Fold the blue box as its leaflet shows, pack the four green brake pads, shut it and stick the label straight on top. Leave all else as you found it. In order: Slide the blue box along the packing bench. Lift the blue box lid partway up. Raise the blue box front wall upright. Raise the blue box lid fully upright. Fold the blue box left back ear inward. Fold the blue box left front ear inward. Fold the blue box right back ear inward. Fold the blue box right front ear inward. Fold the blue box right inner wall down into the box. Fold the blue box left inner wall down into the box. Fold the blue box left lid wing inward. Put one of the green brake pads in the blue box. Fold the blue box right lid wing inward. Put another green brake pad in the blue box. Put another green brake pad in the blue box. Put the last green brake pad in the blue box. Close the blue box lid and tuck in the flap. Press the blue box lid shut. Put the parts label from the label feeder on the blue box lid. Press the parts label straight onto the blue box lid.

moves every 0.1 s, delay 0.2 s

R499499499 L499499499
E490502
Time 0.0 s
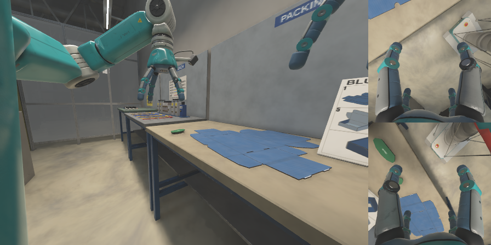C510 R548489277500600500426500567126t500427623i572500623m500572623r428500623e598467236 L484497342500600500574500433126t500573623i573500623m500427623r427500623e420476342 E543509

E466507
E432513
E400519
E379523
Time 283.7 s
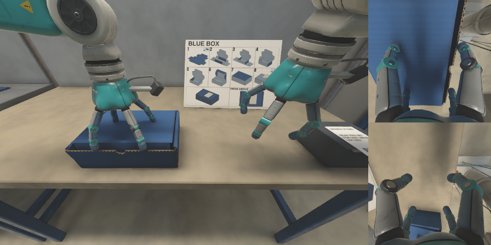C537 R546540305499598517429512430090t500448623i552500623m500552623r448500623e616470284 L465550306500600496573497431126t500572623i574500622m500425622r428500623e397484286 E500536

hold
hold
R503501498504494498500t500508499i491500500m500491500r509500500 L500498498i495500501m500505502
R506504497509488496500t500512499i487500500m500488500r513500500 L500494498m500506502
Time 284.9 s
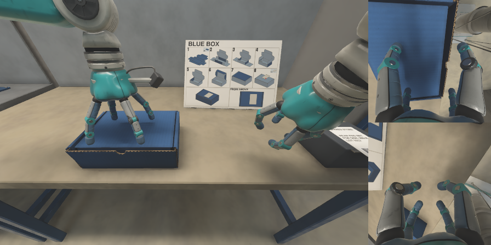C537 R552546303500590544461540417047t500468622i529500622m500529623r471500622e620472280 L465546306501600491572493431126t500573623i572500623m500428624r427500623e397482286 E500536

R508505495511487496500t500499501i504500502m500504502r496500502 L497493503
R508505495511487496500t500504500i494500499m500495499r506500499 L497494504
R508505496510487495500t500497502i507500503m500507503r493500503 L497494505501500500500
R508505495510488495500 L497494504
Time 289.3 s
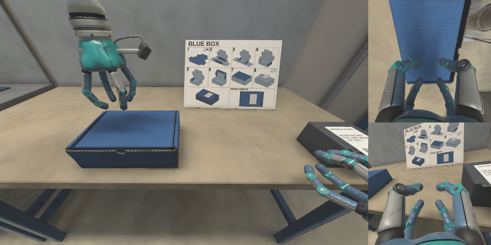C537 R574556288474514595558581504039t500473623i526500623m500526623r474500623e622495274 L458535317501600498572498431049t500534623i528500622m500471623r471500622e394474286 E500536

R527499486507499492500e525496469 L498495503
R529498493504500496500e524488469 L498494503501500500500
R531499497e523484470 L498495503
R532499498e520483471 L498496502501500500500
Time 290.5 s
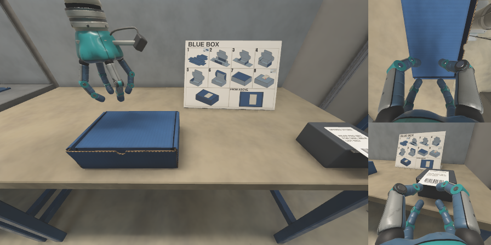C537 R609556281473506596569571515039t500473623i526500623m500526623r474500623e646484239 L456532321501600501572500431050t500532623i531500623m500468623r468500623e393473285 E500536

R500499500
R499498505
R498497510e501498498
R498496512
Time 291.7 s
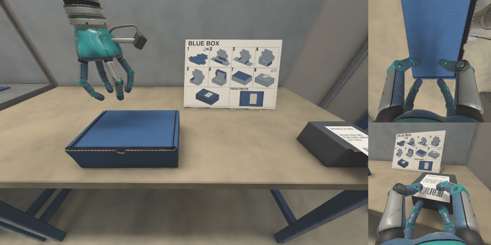C537 R609555292474506596569570515039t500473623i526500623m500526623r474500623e646482240 L456531321501600501572500431050t500532623i531500623m500468623r468500623e393472285 E500536

hold
hold
R500499499
R499500499
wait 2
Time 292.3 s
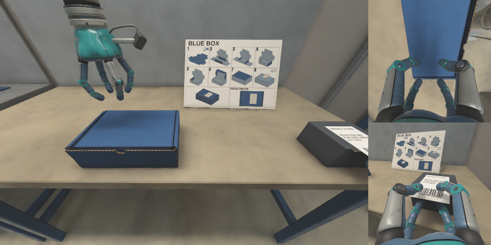C537 R609555292474506596569570515039t500473623i526500623m500526623r474500623e646482240 L456531321501600501572500431050t500532623i531500623m500468623r468500623e393472285 E500536

hold
Rt500504500i495500500m500495500r504500500
hold
Rt500504500i495500500m500495500r504500500
Rt500504500i495500500m500494500r504500500
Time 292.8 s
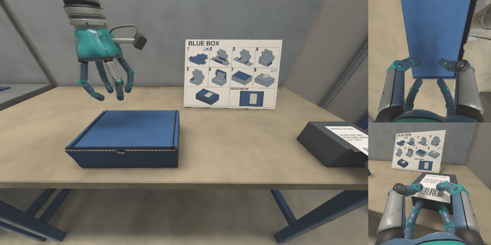C537 R609555292474506596569570515038t500474623i525500623m500526623r474500623e646483240 L456531321501600501572500431050t500532623i531500623m500468623r468500623e393472285 E500536

Rt500504500i495500500m500495500r504500500
Rt500504500i495500500m500494500r504500500
Rt500504500i494500500m500494500r505500500
Rt500504500i494500500m500494500r505500500
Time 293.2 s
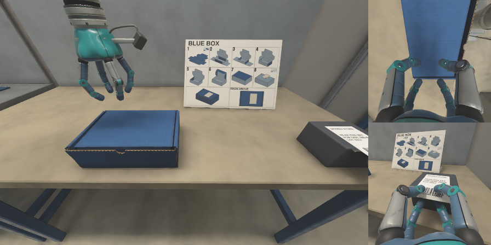C537 R608555292474506596569571515026t500480623i519500623m500519623r479500623e646483240 L456531321501600501572500431050t500532623i531500623m500468623r468500623e393472285 E500536

Rt500504500i494500499m500494499r505500500
Rt500504500i494500499m500494499r505500500
Rt500504500i494500500m500494500r505500500
Rt500504500i500500499m500495500r505500500
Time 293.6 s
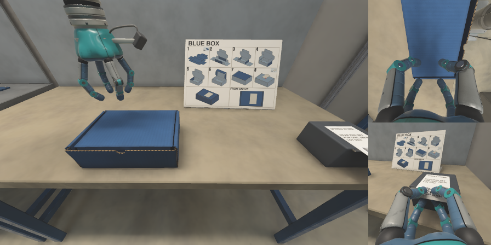C537 R608555292474506596569571515014t500485623i513500623m500512623r485500623e646483240 L456531321501600501572500431050t500532623i531500623m500468623r468500623e393472285 E500536

Rt500505500i501500499m500495500r505500500
Rt500499500m500495500r505500500
Rt500499500r506500500
Rr507500499
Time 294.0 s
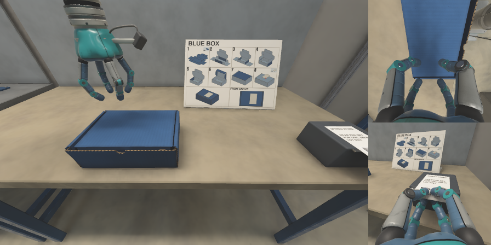C537 R608555292474506596569570515004t500489623i512500623m500507624r490500624e646483240 L456531321501600501572500431050t500532623i531500623m500468623r468500623e393472285 E500536

Rt500509496i490500495m500488492r512500493
Rt500514492i482500490m500480486r519500486
hold
R501498498t500514491i482500488m500476482r522500483
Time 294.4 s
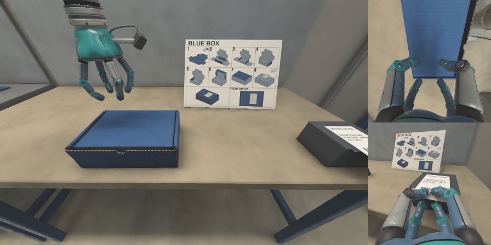C537 R609555292474506596569571515003t500489623i511500622m500505624r493500625e646483240 L456531321501600501572500431050t500532623i531500623m500468623r468500623e393472285 E500536

R501496497t500516490i479500485m500473478r525500480
R500494496t500517488i476500482m500470474r528500477
R500493495t500518487i474500479m500467470r530500474
R501492495t500517488i476500481m500469472r529500476
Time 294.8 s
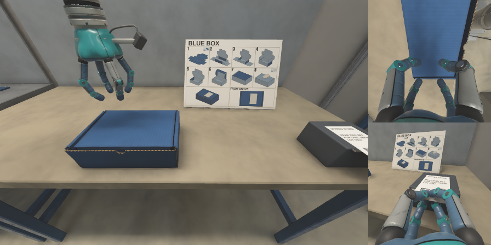C537 R608554292473506596569571515000t500493621i508500621m500505624r494500623e646482239 L456531321501600501572500431050t500532623i531500623m500468623r468500623e393472285 E500536

R500492497t500513492i480500486m500473478r524500481
R500493498
R500493498m500472477
R500494498
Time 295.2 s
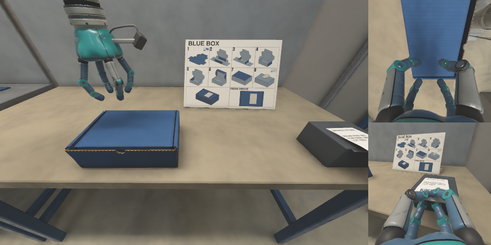C537 R608552290474506596569571514000t500494621i507500621m500505624r494500622e647480238 L456531321501600501572500431050t500532623i531500623m500468623r468500623e393472285 E500536

hold
R500498499
hold
R500498499
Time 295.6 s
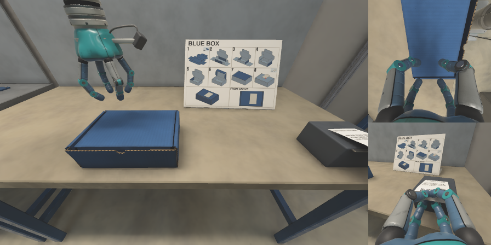C537 R609550290474506596569571515000t500494621i507500621m500505624r494500622e647478237 L456531321501600501572500431050t500532623i531500623m500468623r468500623e393472285 E500536

R499491501i481501487m500471476
R498478504
R492474509
R483482515
R478490519e497501513
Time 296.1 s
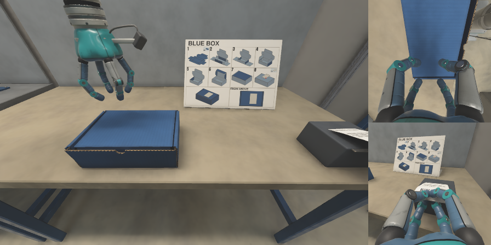C537 R608546291474506596569571514000t500494621i507500621m500505624r494500622e648475236 L456531321500600501572500431050t500532623i531500623m500468623r468500623e393472285 E500536

R476493521500499500500
R474494519
R472495514t500512492i481501487m500470474
R471497511
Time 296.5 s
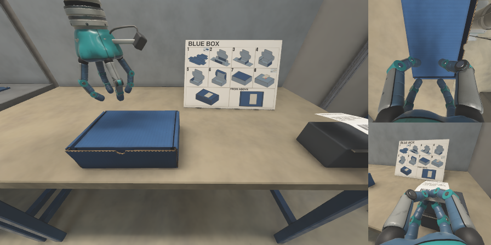C537 R599541299473506596569570515000t500494621i507500621m500505624r494500622e647474239 L456531321500600501572500431050t500532623i531500623m500468623r468500623e393472285 E500536

R469498509i482501487
R468498508i482501487e491516520
R468498507i482501488
R468498507i482501488
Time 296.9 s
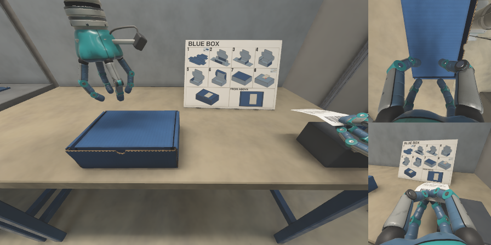C537 R586540304473506596569570515000t500494621i507500621m500505623r494500622e644479246 L456531321500600501572500431050t500532623i531500623m500468623r468500623e393472285 E500536

R468497507i482501487m500470473
R468498505i482501488e485517522
R467498502t500512493i482502488
R467497500i482502488
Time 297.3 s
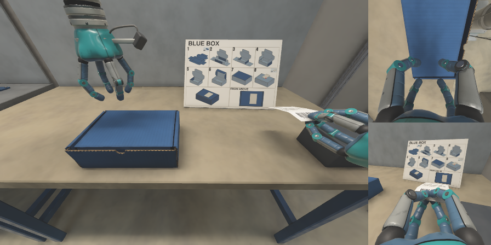C537 R572540307473506596569570515000t500494621i507500621m500505623r494500622e639487255 L456531321501600501572500431050t500532623i531500623m500468623r468500623e393472285 E500536

R468497499i482502488
R467497498i482502488
R467498499i482502488m500469472e477519518
R467498500i482502488
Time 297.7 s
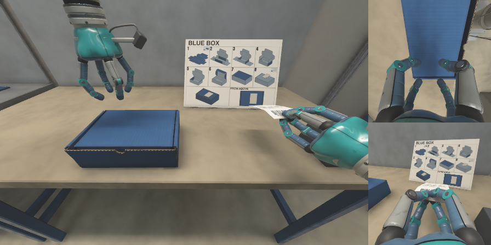C537 R557539308473506596569570515000t500494622i507500621m500505623r494500622e631495263 L456530321501600501572500431050t500532623i531500623m500468623r468500623e393472285 E500536

R467498500i482502488
R468498499i482502488
R468497499i482502488
R467497499i483502489
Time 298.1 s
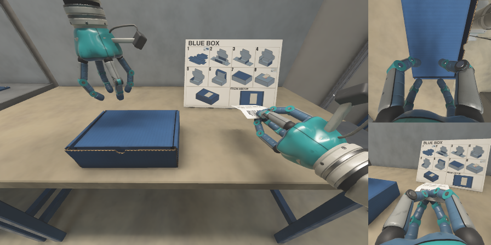C537 R543539308473506596569570515000t500494622i507500621m500505623r494500622e621504270 L456531321501600501572500431050t500532623i531500623m500468623r468500623e393472285 E500536

R467497499i483502489e469514512
R474497499i483502488
R488497499i483502489m500469471
Rt500511493i483502489
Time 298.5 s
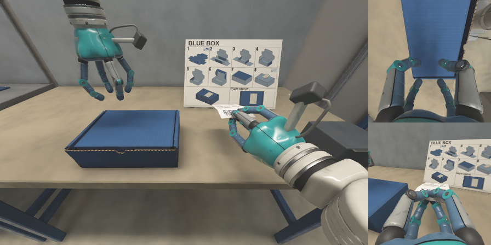C537 R528539307473506596569570515000t500494622i507500621m500505623r494500622e608511275 L456531321500600501572500431050t500532623i531500623m500468623r468500623e393472285 E500536

Ri483502489
Ri483502489
R493498500499500500500i483503489m500468471 L501498500
R482498500i483503489 L504499501499500500500
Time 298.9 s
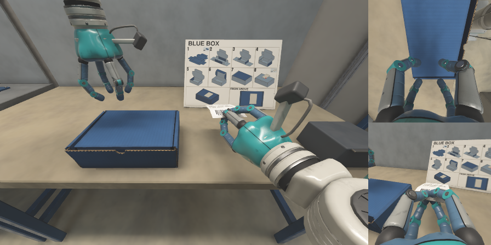C537 R525539307473506596569570515000t500494622i507500621m500505623r494500622e605513276 L456531321500600501572500431050t500532623i531500623m500468623r468500623e393472285 E500536

R474498499499500500500i483503489 L506500501497500500500
R472498499498500500500i483503489m499468470 L506500501497500500500
R472497499498500500500i483503489 L506500501498500500500
R472496499498500500500i483503489 L506500501498500500500
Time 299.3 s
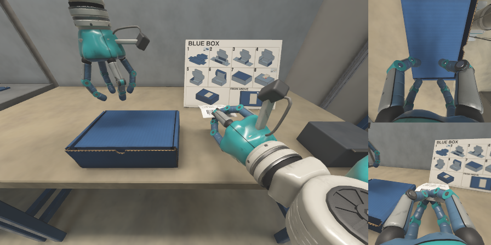C537 R518539307473508596569571514000t500494622i507500621m500505623r494500622e599515277 L458531322501600498572499431050t500532623i531500623m500468623r468500623e395473286 E500536

R472497499498500500500i483503490 L507500501498501500500
R472498500498500500500i483503490 L507500502498501500500
R472498500498499500500i484503489 L506500501497500500500
R472498500498499500500i484503489m499468469 L506500501497500500500
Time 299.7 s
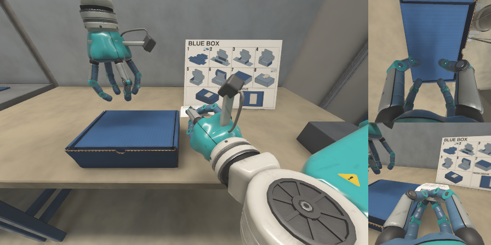C537 R506538307473511596569571511000t500494622i507500621m500505623r494500622e588519279 L460532323501600495572496430050t500532623i531500623m500468623r468500623e398473288 E500536

R472499500498500500500i484503489 L506501502498500500500
R472499500498500500500i484503489 L506501502498500500500
R472499499498500500500i484503489 L506500501498500500500
R472499499497500500500i484503489 L507500501498500500500
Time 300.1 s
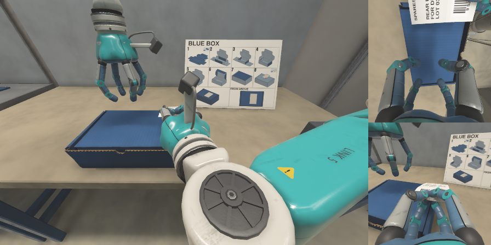C537 R493539308473514595569571509000t500494622i507500621m500504623r494500622e576521279 L463533324501600491571493430050t500532623i531500623m500468623r468500623e402475289 E500536

R472499499i484503489 L507501501497500500500
R472500500498499500500i484503490 L507501501497501500500
R473502500498500500500i484503490 L506500502498501500500
R473504499498500500500i484503490 L506500501498500500500
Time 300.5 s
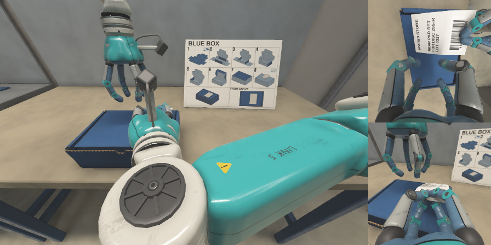C537 R481539307473517595570571507000t500494622i507500621m500504623r494500622e564522278 L466534324501599487571490431050t500532623i531500623m500468623r468500623e406476291 E500536

R479503499i484503490 L504500500
R491500499i484504490 L502499500499500500500
Ri484504490
Ri484504490
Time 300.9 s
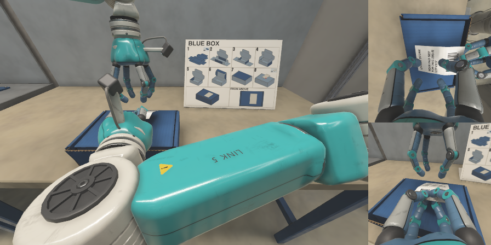C537 R470541307473520594570572505000t500494622i507500621m500504623r494500622e554523275 L468535325501599484571488431050t500532623i531500623m500468623r468500623e409476292 E500536

Ri484504490
R499499499i484504490 L500500498
R498500498i484504490 L500502498499500500500
R498501497i484504490 L499504498
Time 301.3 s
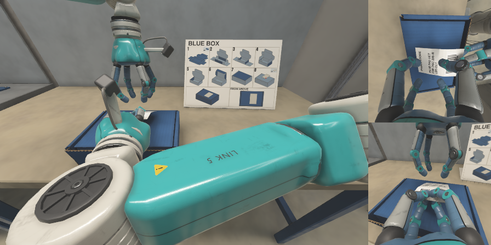C537 R469541307473520594570572505000t500494622i507500621m500504623r494500622e553523275 L469535325501599483571488431050t500532623i531500623m500468623r468500623e410476292 E500536

R499502498i484504490 L499505497499500500500
R500503498498500500500t500510494i484504491 L500504497499500500500
R500503498495500500500i485504491 L500504497498500500500
R500503499493500500500i485504490 L500505497
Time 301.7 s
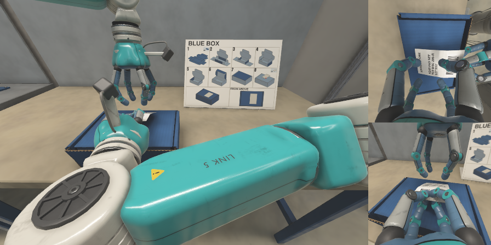C537 R469542307473520594570572505000t500494622i507500621m500504623r494500622e553523274 L468537325501598482571487431050t500532623i531500623m500468623r468500623e410478292 E500536

R500503499492500500500i485504490 L499505497499500500500
R500503498492500500500i485504490 L499504497499500500500
R500502499492500500500i485504490 L499504497498500500500
R500502499492500500500i485504490 L500505497
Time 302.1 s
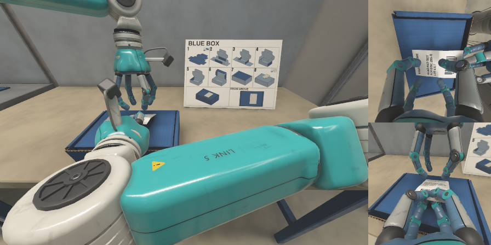C537 R469545306473529592570572498000t500493622i507500621m500504623r494500622e553524274 L468540324501598479571485431050t500532623i531500623m500468623r468500623e410479292 E500536

R500503499492500500500i485504490 L500505497499500500500
R500502499494500500500i485504490 L500505497499500500500
R500500499497500500500i485504490 L500505498
Ri485504490 L500506499
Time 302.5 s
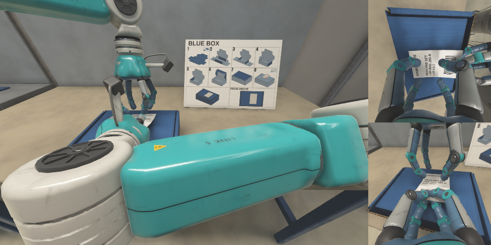C537 R469547306473540588570571489000t500493622i507500621m500504623r494500622e554524274 L468543323501597477571483431050t500532623i531500623m500468623r468500623e410481292 E500536

Ri485504490 L500507499
Ri485504490 L500507499
Ri485504490 L501506499
Ri485504490 L501506498
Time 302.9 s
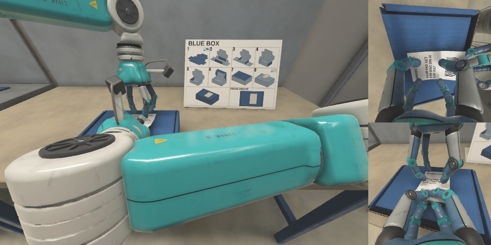C537 R469548306473542586570570487000t500493622i507500621m500504623r494500622e554524274 L468547322501597477571483432050t500532623i531500623m500468623r468500623e411483291 E500536

Ri485504490 L500507498
Ri485504490 L500505499
R500498499i485504491
Rt500511493i483504489m499466467r526500479
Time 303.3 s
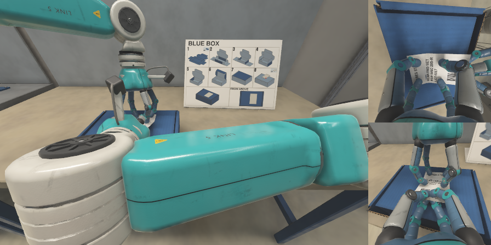C537 R469548306473542587570570487000t500493622i507500621m500504623r494500622e554524274 L468550322501597477571483432049t500532623i531500623m500469623r468500623e411485291 E500536

Rt500513491i480504486m500464463r528500476 Li502500501
Rt500516489i477504483m500463458r531500472 Lm500498501
Rt500508495i488502492m500477482r518500488
Rt500499500i500500501m500500501r500500501
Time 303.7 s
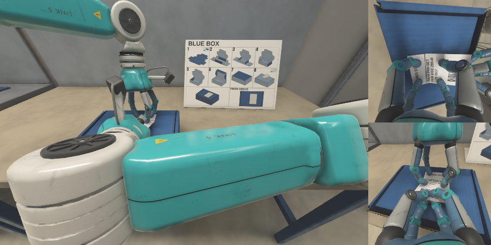C537 R469548306473542587570571487000t500494622i507500621m500504623r494500622e554524274 L468550322501597477571484432049t500532623i530500622m500470622r468500623e411485291 E500536

Rt500498500i502500500m500501500r498500500 Li503500502m500497502
Rt500497500i503500500m500503500r498500499
Rt500497500i504500500m500503499r498500499
Rt500493500i508500500m500511499r494500499 Li504500502m500496502
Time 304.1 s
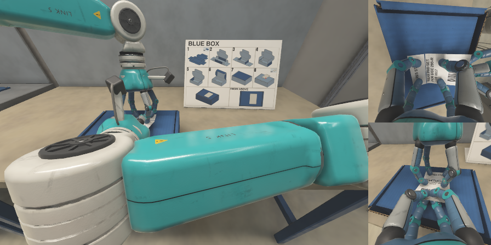C537 R469547306473542587570571488001t500492622i509500622m500506624r491500624e554524274 L468550322501597477571484431049t500532623i530500622m500470622r468500623e411485291 E500536

Rt500494501i506500501m500512499r494500500
Rm500512499r495500500 Lm500495502
Rt500498501m500509500r496500501 Li505500501
Ri501500501m500507501 Lm500494501
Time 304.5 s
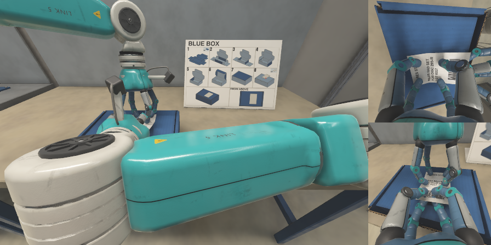C537 R468548306473542587570571488014t500485622i515500622m500513622r487500623e554524274 L469550322501597478571484431048t500532623i531500623m500470623r468500623e411485291 E500536

Rr499500500 Lm500493501
Rm500503501
Lm500492502
Rm500501502 Li505500502m500491502
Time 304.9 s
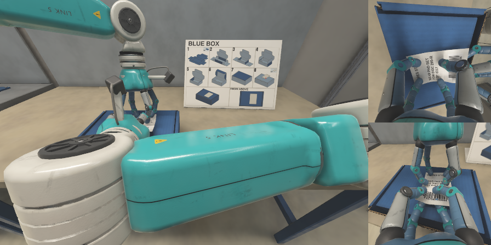C537 R468547306473542587570571488022t500484623i517500623m500520622r483500623e554524274 L469550322501597478571483431047t500532623i531500623m500471623r468500623e411485291 E500536

hold
R499498500m500500501 Lm500490502
R498498501m500499501
R496499502m500498501 Lm500490502
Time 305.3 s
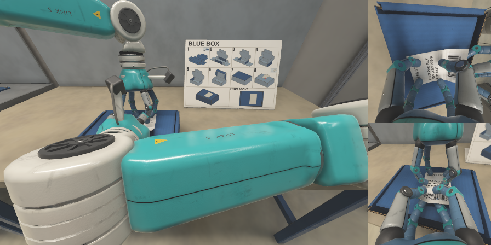C537 R469547306473542587570571487023t500484623i517500623m500520623r483500623e554524274 L469550322501597478571483431048t500532623i531500623m500470623r468500623e411485291 E500536

R495499502 Li506500502
R494499502m500497500 Lm500490502
R493499502
R493499501m500495499
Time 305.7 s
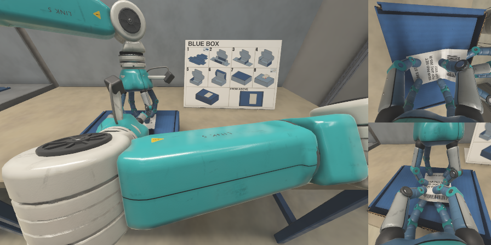C537 R468547307474542587570570487023t500484623i517500623m500520624r483500623e553524274 L468550322501597478571484432049t500532623i531500623m500469623r468500623e411485292 E500536

hold
Rm500494498
Rm500493498
Rm500492498 Lm500490502
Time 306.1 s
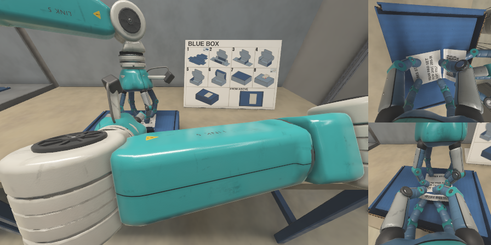C537 R467547307474542587570570487024t500484623i517500623m500521625r483500623e552524274 L468550322501597478571484432050t500532623i531500623m500469623r468500623e411485292 E500536

Rm500499499 Li507500501
Rm500502500
R500498501
Li507500502m500490503
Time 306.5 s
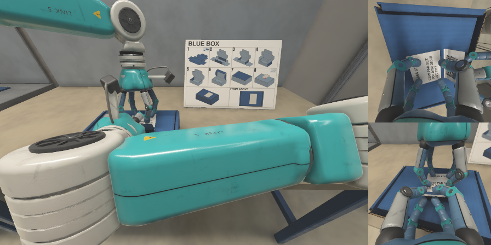C537 R466548307473542587570570487017t500484623i517500623m500514623r483500623e552524274 L469550322501597478571483431050t500532623i531500623m500469623r468500623e411485291 E500536

hold
Lm500489503
hold
hold
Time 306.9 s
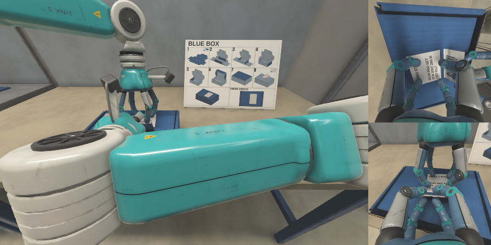C537 R466547307473542587570571487020t500484623i517500623m500517623r483500623e552524274 L469550322501597478571484431050t500532623i532500623m500469623r468500623e411485292 E500536

L498504499499502500500
L497504499499504500500
L498504499499504500500
L498505499499504501500
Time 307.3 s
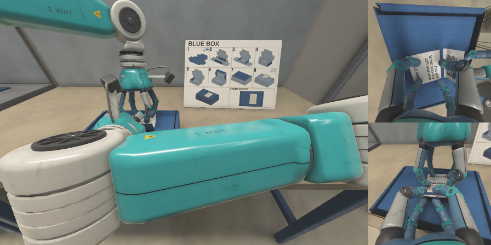C537 R466547307473542587570571488020t500484623i517500623m500517623r483500623e552524274 L468550322501597478569484430049t500532623i532500623m500469623r468500623e411485292 E500536

L498505499499505501500i505500501m500488502
L498505499499505500500
R499499500 L498505499498505500500i504500501
L498505498498505501500
